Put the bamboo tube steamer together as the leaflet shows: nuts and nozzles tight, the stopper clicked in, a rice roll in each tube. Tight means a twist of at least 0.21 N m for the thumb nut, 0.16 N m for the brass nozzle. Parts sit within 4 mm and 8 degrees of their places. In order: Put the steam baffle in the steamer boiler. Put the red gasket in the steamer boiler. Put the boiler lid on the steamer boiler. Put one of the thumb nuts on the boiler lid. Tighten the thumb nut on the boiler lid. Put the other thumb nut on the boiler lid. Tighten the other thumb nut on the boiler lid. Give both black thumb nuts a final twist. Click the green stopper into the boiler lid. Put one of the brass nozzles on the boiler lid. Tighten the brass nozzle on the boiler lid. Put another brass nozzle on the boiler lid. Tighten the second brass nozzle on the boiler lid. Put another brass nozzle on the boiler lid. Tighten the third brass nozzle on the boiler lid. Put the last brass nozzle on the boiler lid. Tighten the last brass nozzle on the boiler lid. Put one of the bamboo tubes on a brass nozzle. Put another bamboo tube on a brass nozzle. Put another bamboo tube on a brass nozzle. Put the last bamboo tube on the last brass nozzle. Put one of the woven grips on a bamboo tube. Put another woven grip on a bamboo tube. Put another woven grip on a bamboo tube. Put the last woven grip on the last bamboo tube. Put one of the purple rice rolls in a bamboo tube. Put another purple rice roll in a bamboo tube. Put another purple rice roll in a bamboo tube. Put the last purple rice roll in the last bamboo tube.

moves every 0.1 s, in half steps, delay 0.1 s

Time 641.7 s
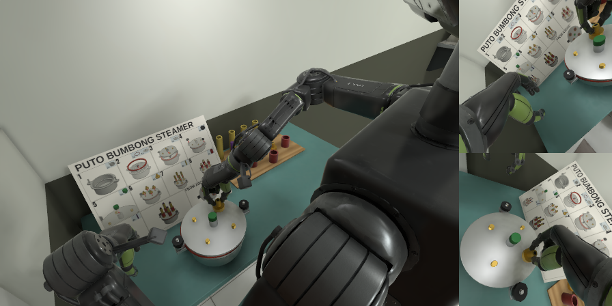C538 R483633362499600499401499511000t509537624i523559625m507544569r490542562l479540556e559573417 L438626315500600500536500407041t515481624i523425625m506425625r490460566l478461560e484633266

Rt498495500i501503499
Rt497494501i502504500
Rt497496500i503502500
Rt496500500i504500500
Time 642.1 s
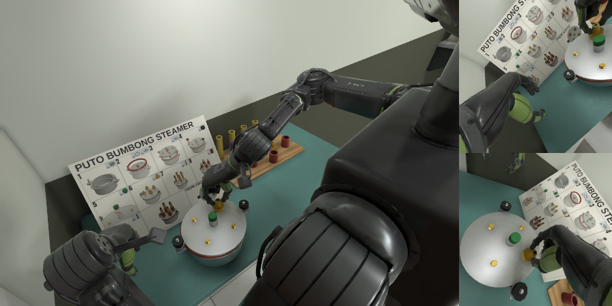C538 R484633362499600499401500511007t507532624i523563625m507544569r490542562l479540556e559573417 L438626315500600500536500407041t515481624i523425625m506425625r490460566l478461560e484633266

Rt496503500i505497500
Rt495504500i504497500
Rt498504500i502496500
Rt502506499i498495499
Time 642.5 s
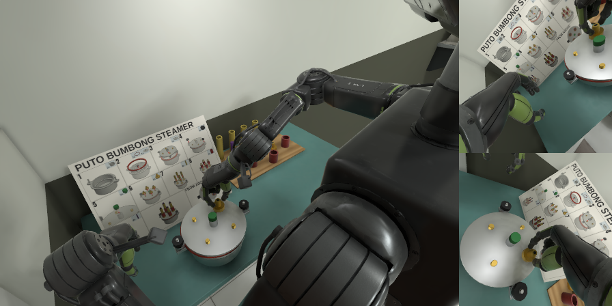C538 R484633362499600499401499511003t502534624i529560625m507544569r490542562l479540556e559573417 L438626315500600500536500407041t515481624i523425625m506425625r490460566l478461560e484633266

Rt506507500i496493499
Rt507507499i495492498
Rt506503500i497495499
hold
hold
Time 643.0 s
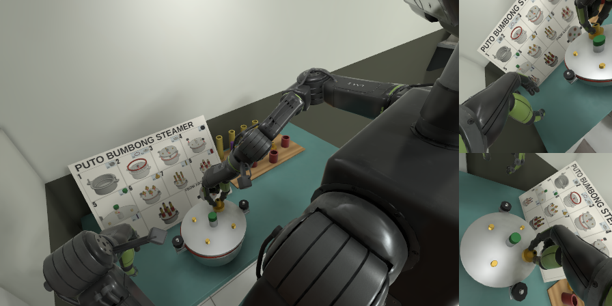C538 R484633362499600499401499511000t505538624i526556625m507544569r490542562l479540556e559573417 L438626315500600500536500407041t515481624i523425625m506425625r490460566l478461560e484633266

hold
Ri497496499
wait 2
Rt505503500i498495498
hold
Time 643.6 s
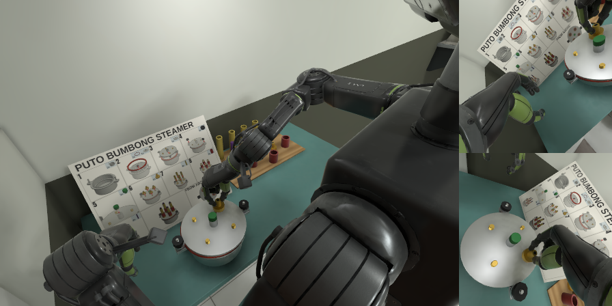C538 R484633362499600499401499511000t505538624i524557626m507544569r490542562l479540556e559573417 L438626315500600500536500407041t515481624i523425625m506425625r490460566l478461560e484633266

Rt503503499i500496498
Rt499499500i502500499
Rt497496500i504503500
Rt498495500i501504500
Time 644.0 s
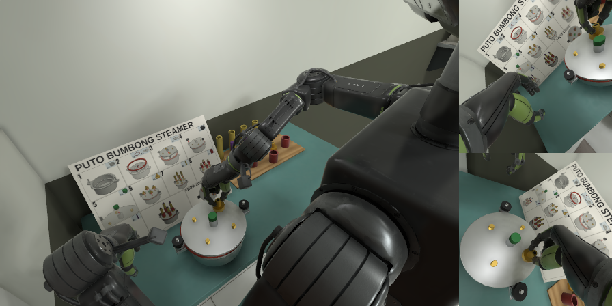C538 R484633362499600499401499511000t505538624i526558625m507544569r490542562l479540556e559573417 L438626315500600500536500407041t515481624i523425625m506425625r490460566l478461560e484633266

Rt502494500i497505500
Rt508494500i492505500
Rt511495500i490504500
Rt499500500i501500500
